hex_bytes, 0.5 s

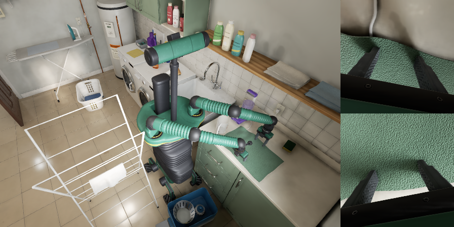R 533 1274 773, 31 93 21, 55 1 -83, 77. L 730 1275 906, 0 100 0, 55 0 -84, 67. Base. Camera 2173, -1 72 70, 100 1 0

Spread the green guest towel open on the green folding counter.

7DC7F685680080080063C7F47F58607F680180C7C8804800800
